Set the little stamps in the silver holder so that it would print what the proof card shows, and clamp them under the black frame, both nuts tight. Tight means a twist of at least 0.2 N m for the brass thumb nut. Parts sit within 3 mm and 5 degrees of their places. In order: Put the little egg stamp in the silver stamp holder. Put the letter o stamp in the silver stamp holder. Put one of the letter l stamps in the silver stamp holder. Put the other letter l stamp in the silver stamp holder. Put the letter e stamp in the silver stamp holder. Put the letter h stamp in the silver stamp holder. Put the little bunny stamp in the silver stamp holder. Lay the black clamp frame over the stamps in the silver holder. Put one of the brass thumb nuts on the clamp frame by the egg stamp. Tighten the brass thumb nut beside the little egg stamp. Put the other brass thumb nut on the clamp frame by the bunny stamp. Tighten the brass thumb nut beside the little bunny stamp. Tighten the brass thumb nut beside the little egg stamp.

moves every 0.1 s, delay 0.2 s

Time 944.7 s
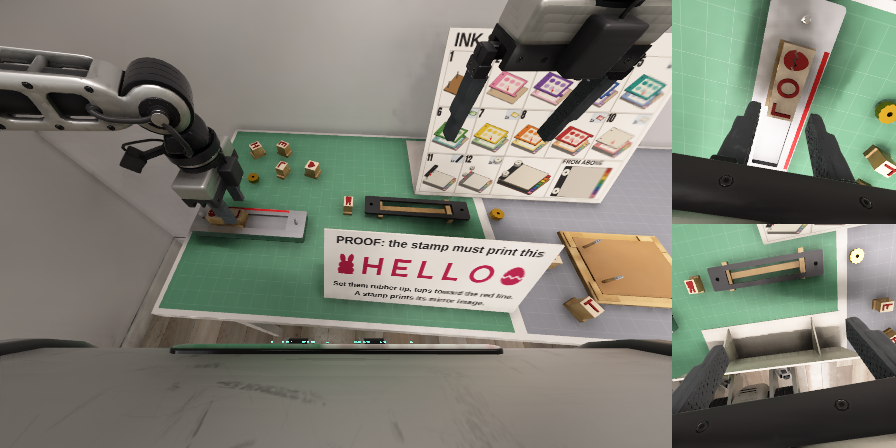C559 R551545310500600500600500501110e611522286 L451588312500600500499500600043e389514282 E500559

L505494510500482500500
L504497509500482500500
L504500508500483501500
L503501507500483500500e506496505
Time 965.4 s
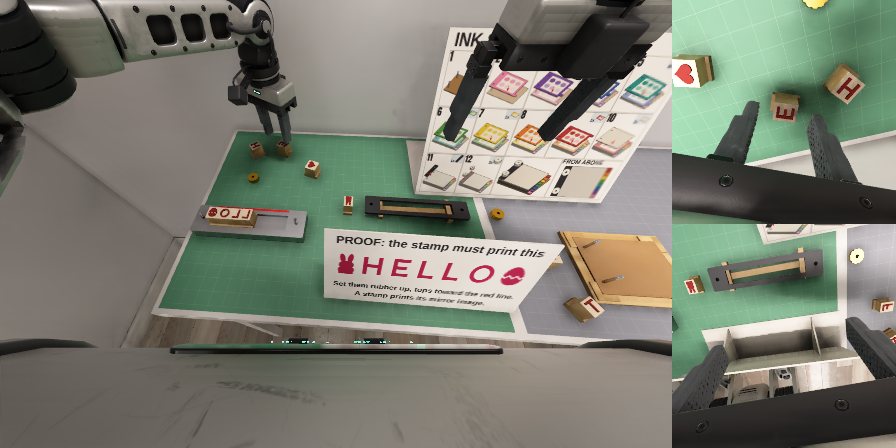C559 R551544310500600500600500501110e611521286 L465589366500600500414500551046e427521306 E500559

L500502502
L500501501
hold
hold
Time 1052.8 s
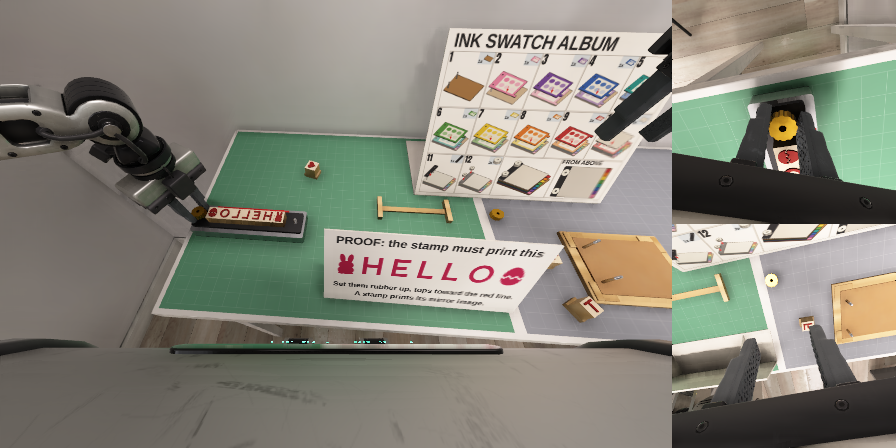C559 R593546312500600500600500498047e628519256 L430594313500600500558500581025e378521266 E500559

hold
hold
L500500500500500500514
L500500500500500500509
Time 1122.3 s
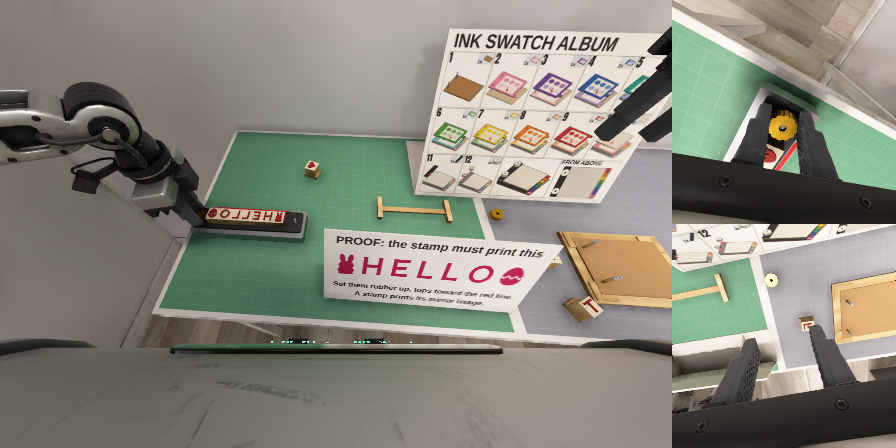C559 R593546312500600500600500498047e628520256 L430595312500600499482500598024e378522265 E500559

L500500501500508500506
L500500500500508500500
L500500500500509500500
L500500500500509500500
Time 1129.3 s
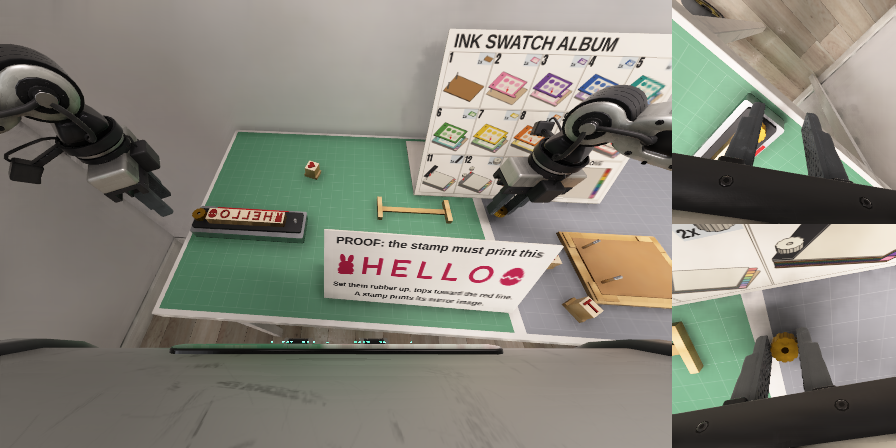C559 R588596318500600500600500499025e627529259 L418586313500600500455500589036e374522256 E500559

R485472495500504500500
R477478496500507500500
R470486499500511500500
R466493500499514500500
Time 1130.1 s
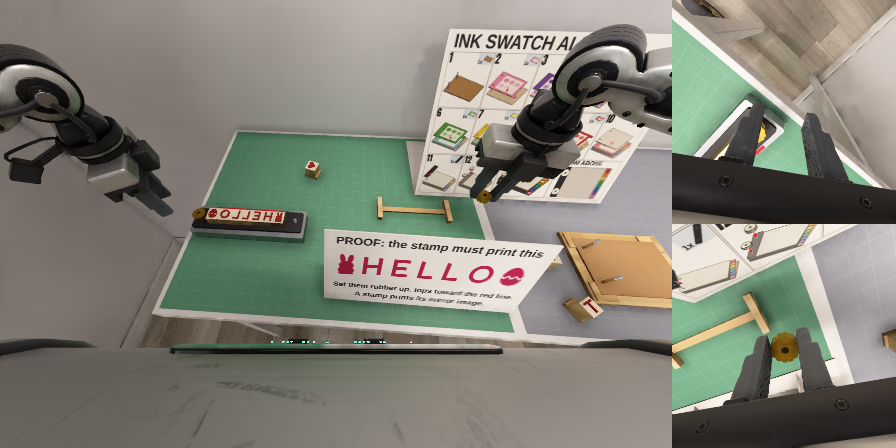C559 R566583317500600499596500471025e622528271 L418586313500600500455500589036e374522256 E500559

R462499501500516501500
R463499501500516501500
R463498502500516500500
R463498502500516500500
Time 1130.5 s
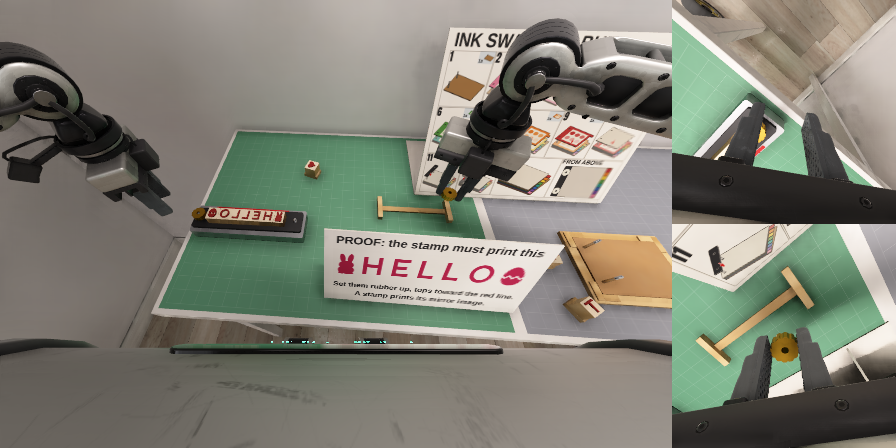C559 R550582317499600499586500450025e614529283 L418586313500600500455500589036e374522256 E500559

R464498501500515500500
R464499500500513500500
R463500501501511500500
R463501500501509500500
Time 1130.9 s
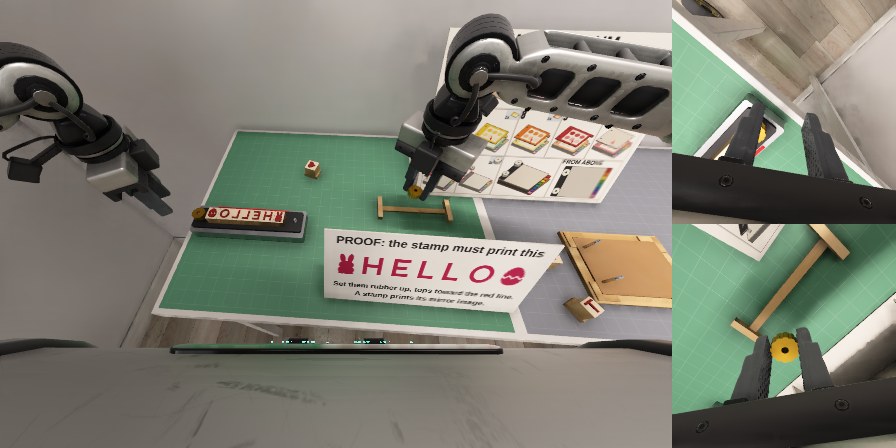C559 R534581317500600499573500432025e602530294 L418586313500600500455500589036e374522256 E500559

R463500499500509501500
R464500499500509501500
R464499499500508500500
R463500499500508500500
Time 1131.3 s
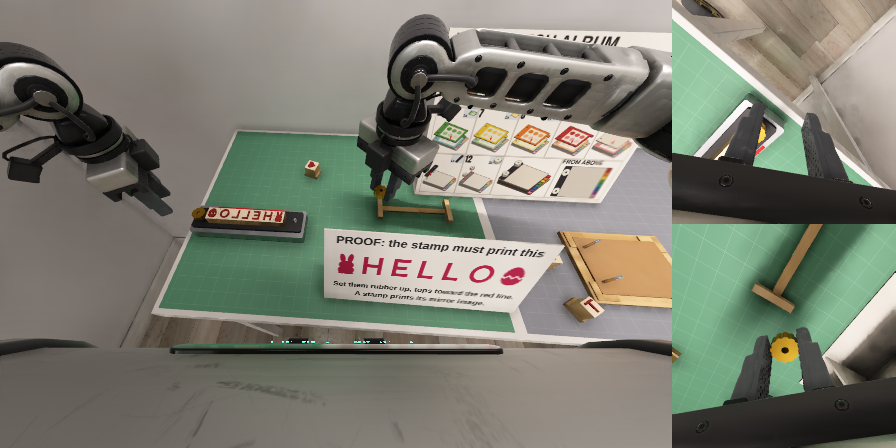C559 R518582317499600500563500422025e589531302 L418586313500600500455500589036e374522256 E500559

R462501500500508500500
R463502500500508501500
R465501499500508501500
R471501496500505500500
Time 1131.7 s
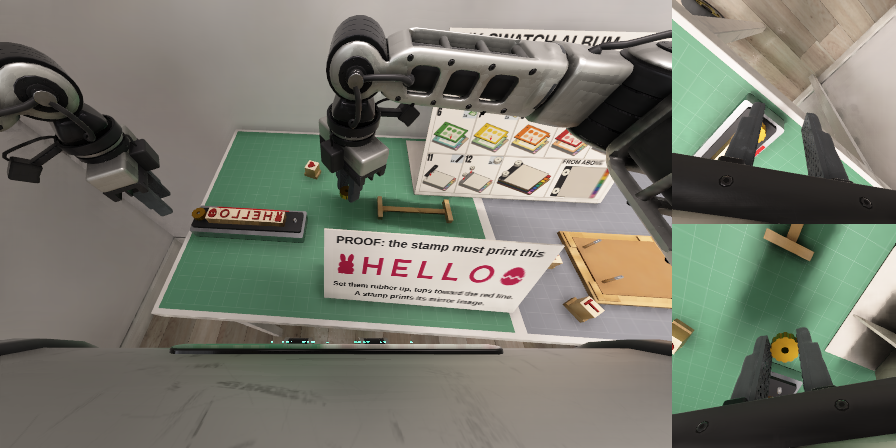C559 R502582317500600499553500415025e574531308 L418586313500600500455500589036e374522256 E500559

R477502493501503500500
R481503492
R484504491
R485505490
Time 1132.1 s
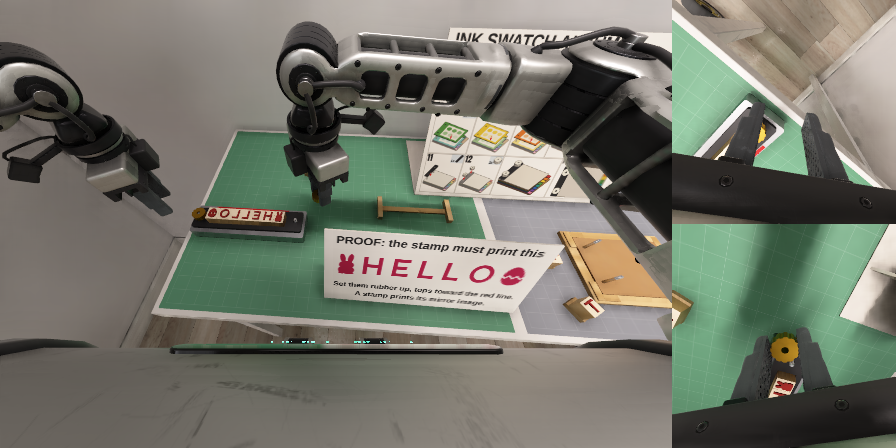C559 R491583314500600500548500412025e563532309 L418586313500600500455500589036e374522256 E500559

R485505490
R486504491
R488503492
R492502494
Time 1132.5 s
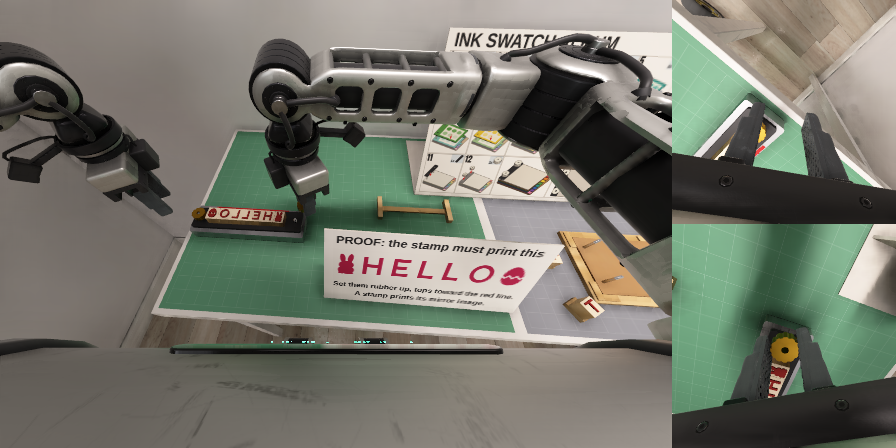C559 R485585310500600500548500412025e557533309 L418586313500600500455500589036e374522256 E500559

R496502496
R498501498
hold
hold
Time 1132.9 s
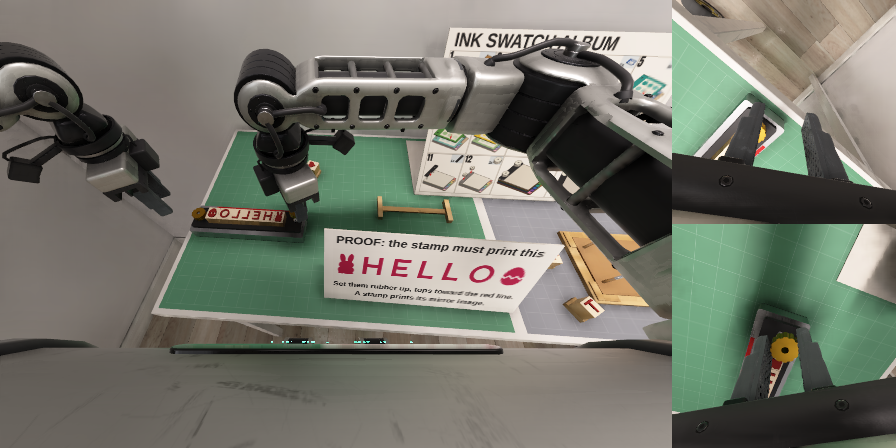C559 R482586308499600500548500412025e555534309 L418586313500600500455500589036e374522256 E500559

hold
R500500500
R499501500
R498503501
R498505502
R498506502
R498506502500500499500
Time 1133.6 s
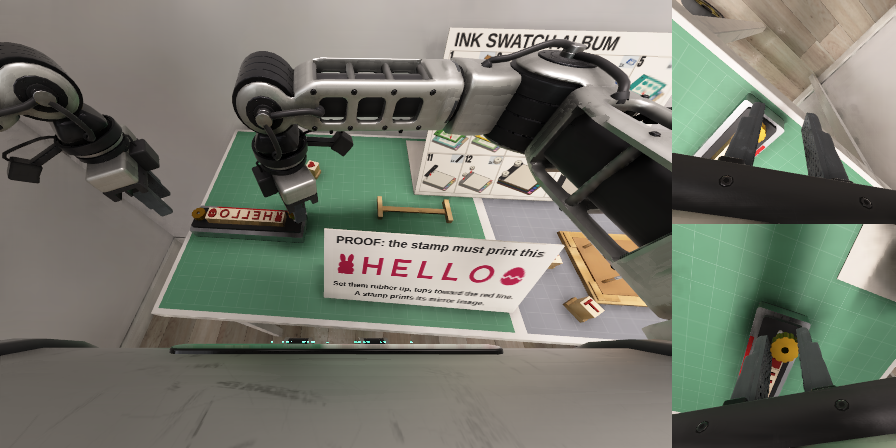C559 R482587308499600500548500412025e554534309 L418586313500600500455500589036e374522256 E500559

R498505502
R499504501
R500503500
R500503499
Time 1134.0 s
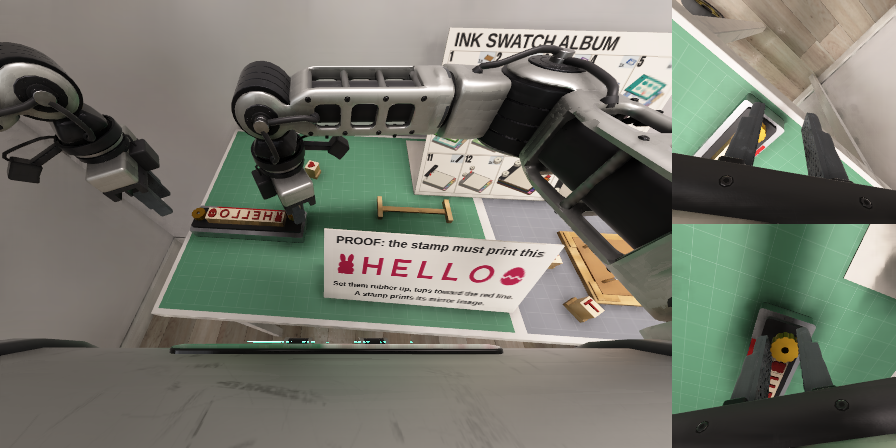C559 R481589309500600500548500412025e553535309 L418586313500600500455500589036e374522256 E500559

R500503499
hold
hold
hold
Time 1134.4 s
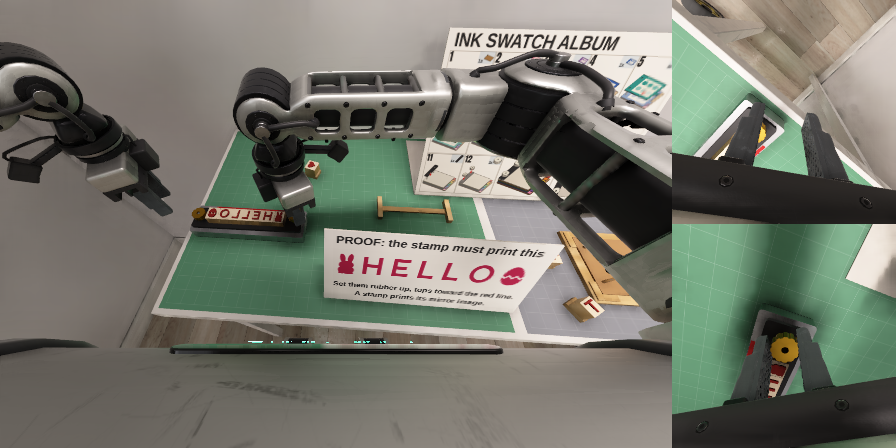C559 R481590309500600500548500412025e553536309 L418586313500600500455500589036e374522256 E500559

R500500501
R499500501
hold
R499500500
hold
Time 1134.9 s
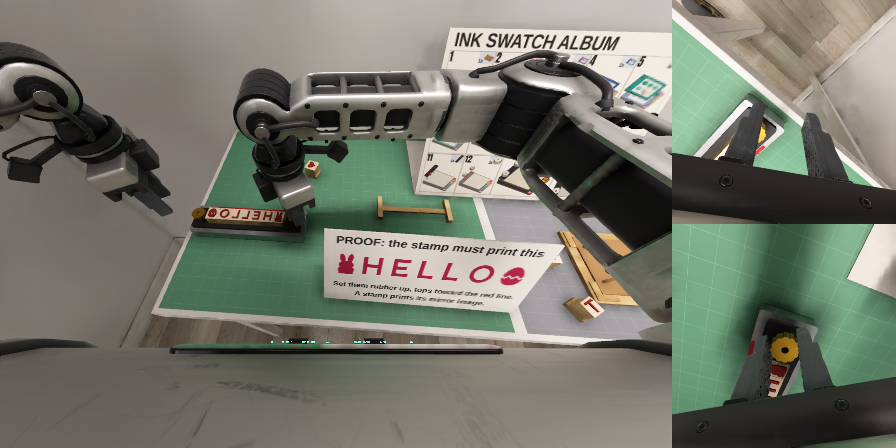C559 R481590309500600500548500412025e553536309 L418586313500600500455500589036e374522256 E500559

R500501500
R500502500
hold
R500501500
R500501500
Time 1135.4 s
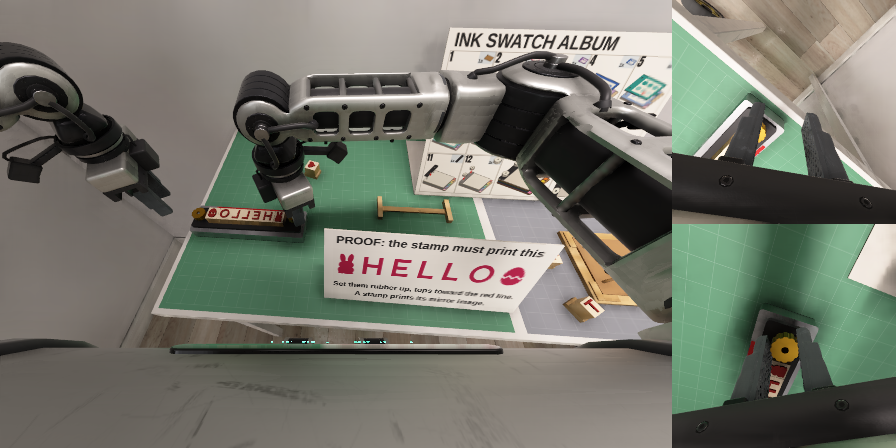C559 R481591309500600500548500412025e553536309 L418586313500600500455500589036e374522256 E500559

R501502500
hold
R500501500
R500502500
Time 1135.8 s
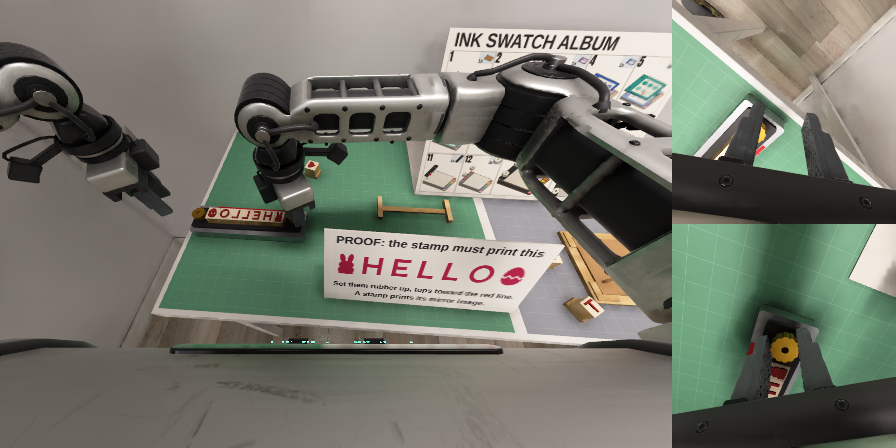C559 R481592309500600500548500412025e553536309 L418586313500600500455500589036e374522256 E500559

hold
R500501500
R500501500
R500502500
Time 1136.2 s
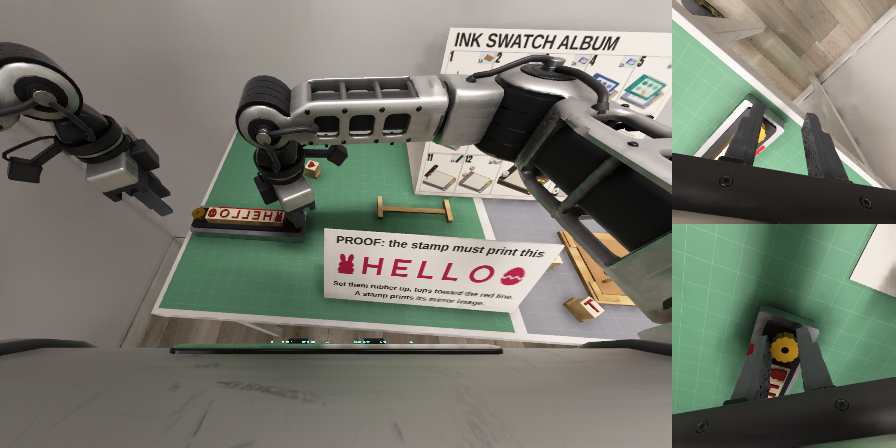C559 R481592309500600500548500412025e553536309 L418586313500600500455500589036e374522256 E500559

R500502500
hold
R500501500
hold
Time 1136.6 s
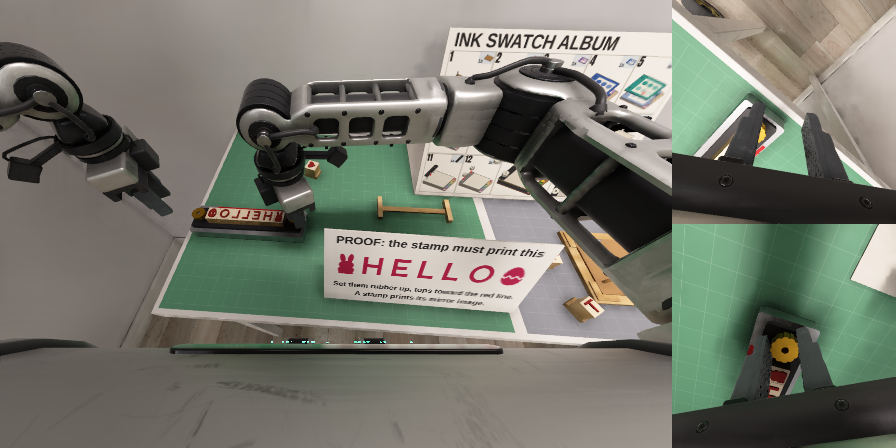C559 R481593309500600500548500412025e553537309 L418586313500600500455500589036e374522256 E500559

hold
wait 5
R500500500500502500500
R500500500500513500500
R500500499500524500500
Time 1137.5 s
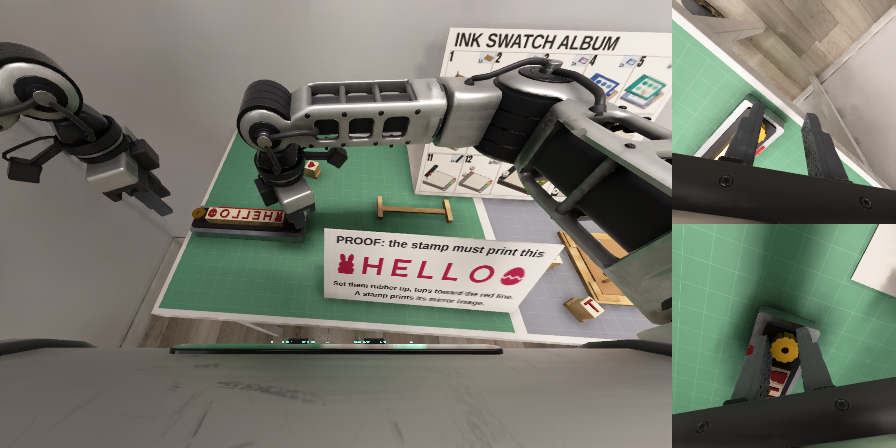C559 R481593309500600500547500412025e553537309 L418586313500600500455500589036e374522256 E500559

R500500499500530500500
R500500499500532500500
R500500499500532500500
R500500499500531500500
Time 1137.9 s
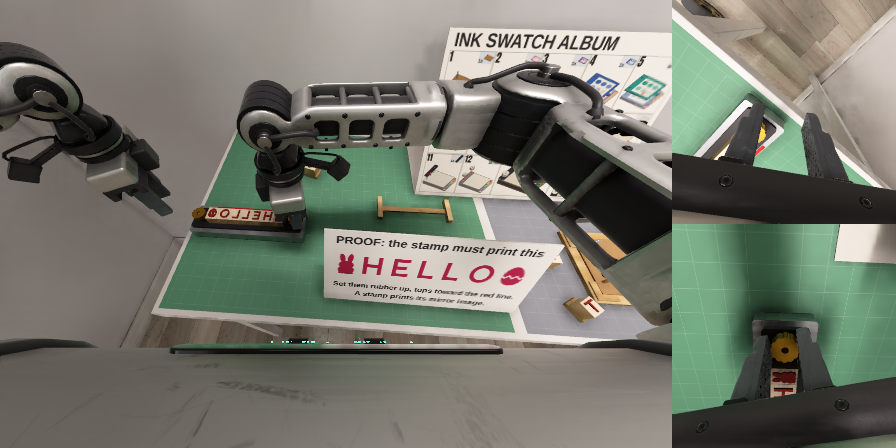C559 R481593309500600500508500400025e553538309 L418586313500600500455500589036e374522256 E500559

R500500499500531500500
R500500499500532500500
R499501499500532500500
R499501499500529500500
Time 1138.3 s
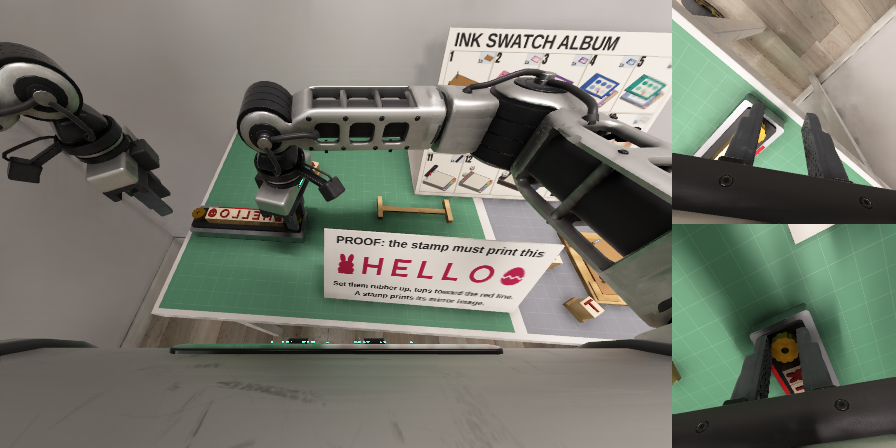C559 R481593308500600500462500407025e553540308 L418586313500600500455500589036e374522256 E500559

R500501500500518500500
hold
hold
R500501500500500500514
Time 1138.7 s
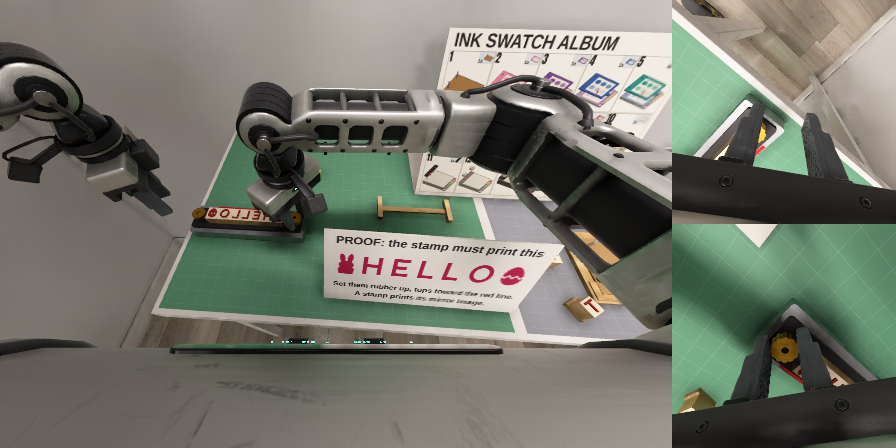C559 R481593308500600500438500422025e553541308 L418586313500600500455500589036e374522256 E500559

R500501500500500500510
hold
hold
R500500500500498500500
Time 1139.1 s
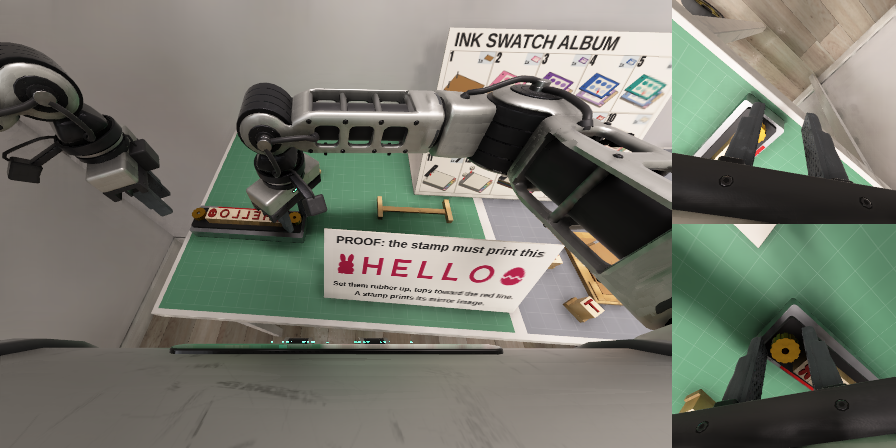C559 R481594308500600500438500422035e553541308 L418586313500600500455500589036e374522256 E500559

R500500501500486500500
R500500502500473500500
R501500501500467500500
R501500501500467500500
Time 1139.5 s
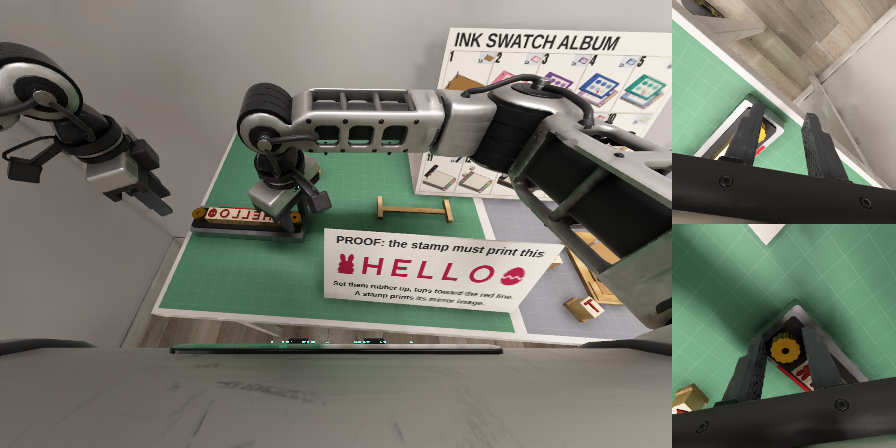C559 R481593309500600500455500411035e553540308 L418586313500600500455500589036e374522256 E500559

R501500501500467500500
R500500501500466500500
R500500501500466500500
R500499501500466500500
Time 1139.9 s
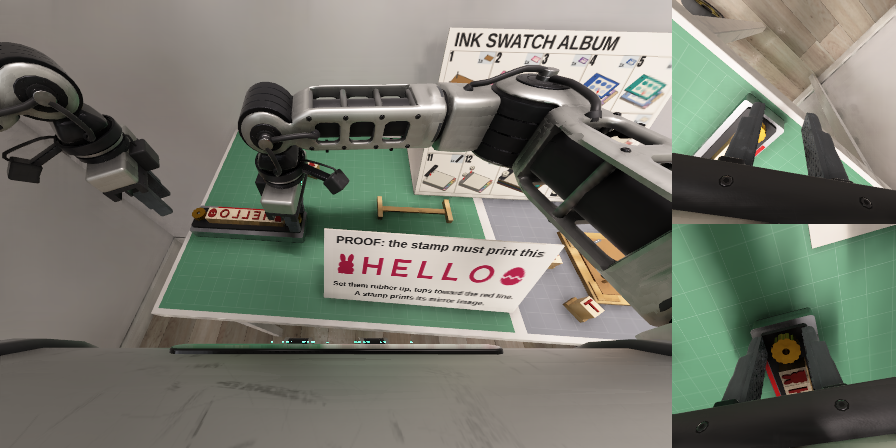C559 R481594309500600500503500400035e553538309 L418586313500600500455500589036e374522256 E500559

R500499501500467500500
R499500502500469500500
R499500501500480500500
R500500500
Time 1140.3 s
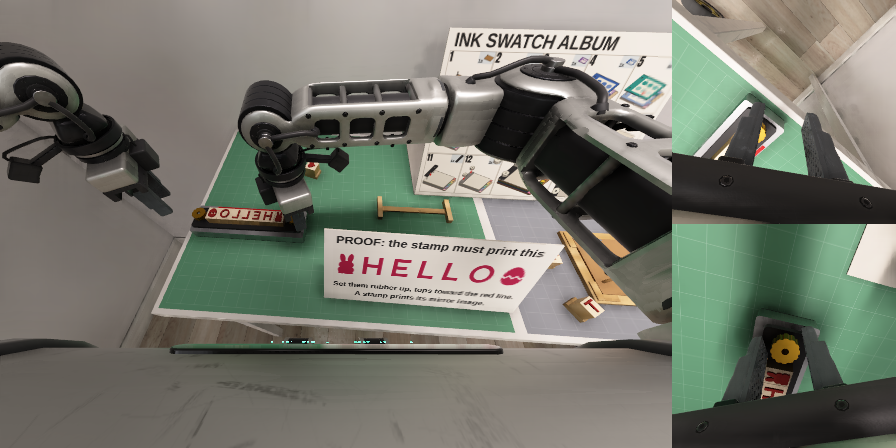C559 R481593309500600500550500413035e553536309 L418586313500600500455500589036e374522256 E500559

hold
hold
R500500500500500500496
hold
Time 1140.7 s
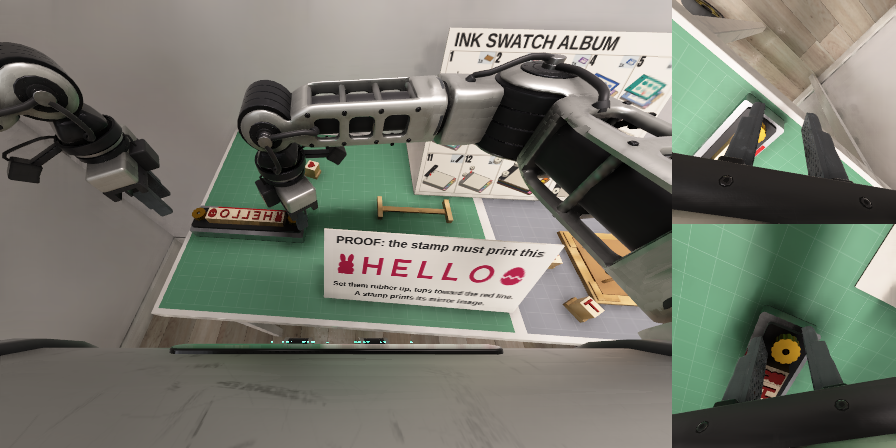C559 R481593310500600500555500417035e553536309 L418586313500600500455500589036e374522256 E500559

R500500500500500500496
hold
R500500500500500500496
hold
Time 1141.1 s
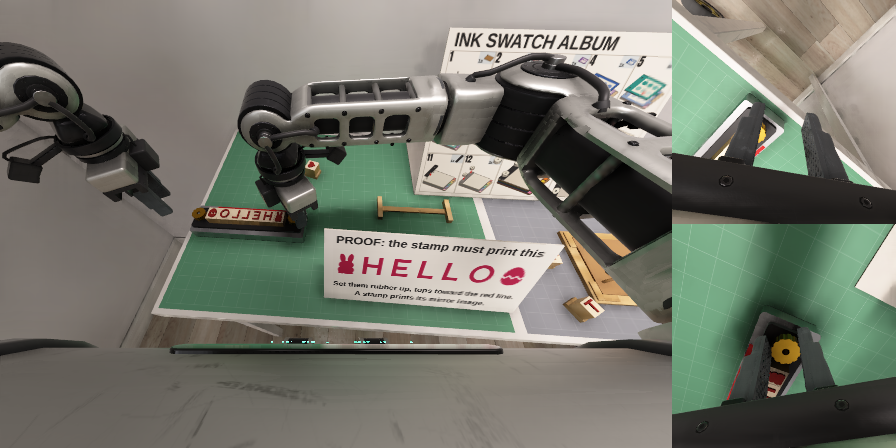C559 R481593310500600500556500417027e553536309 L418586313500600500455500589036e374522256 E500559

R500500500500500500496
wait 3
R500500499500515500500
R500500499500529500500
R500500499500534500500
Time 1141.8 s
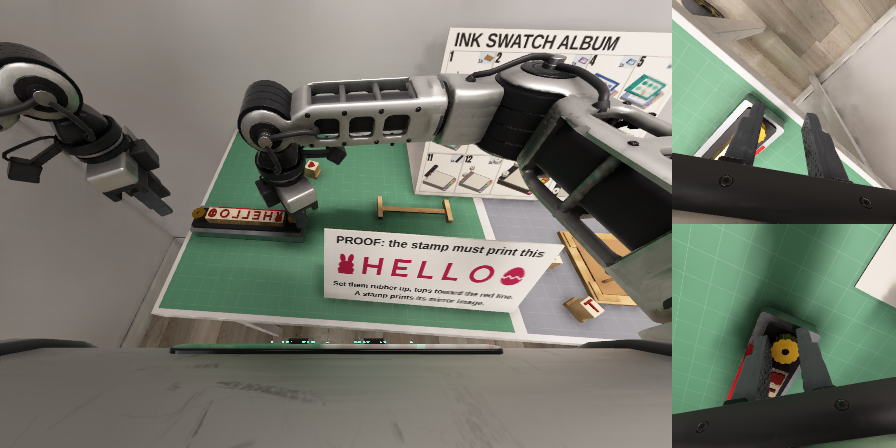C559 R481593309500600500548500413024e553536309 L418586313500600500455500589036e374522256 E500559

R500500499500534500500
R500501499500535500500e501507499
R500501499500535500500
R499501499500535500500
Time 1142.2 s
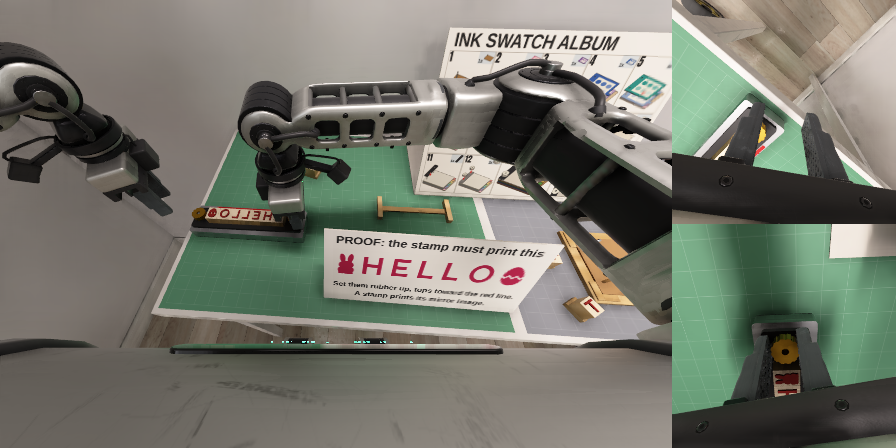C559 R481593309500600500499500400024e553538309 L418586313500600500455500589036e374522256 E500559

R499501499500535500500
R499500499501535500500
R499500499501532500500
R499500500500520500500
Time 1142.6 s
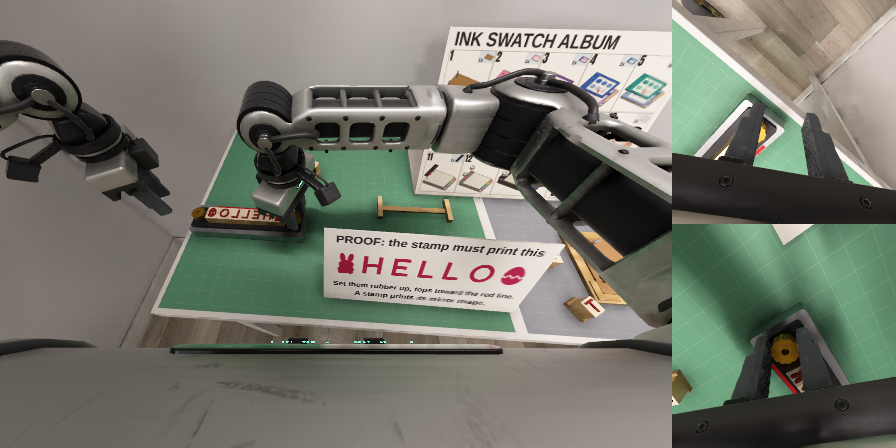C558 R481593308500600500450500414024e553540308 L418585313500600500455500589036e374522256 E500559

hold
hold
R499500501500500500515
R499500501500500500510
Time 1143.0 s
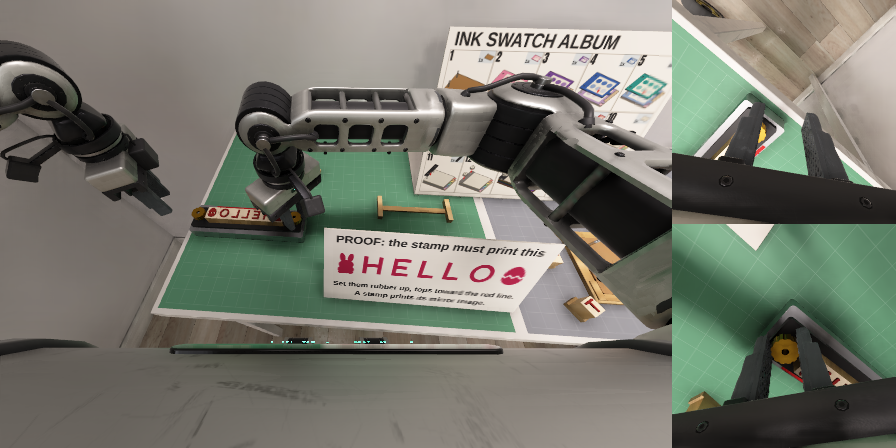C559 R481593308501600500435500424024e553540308 L418585313500600500455500589036e374522256 E500559

R500500500
hold
R501500500500497500500
R500500500500485500500
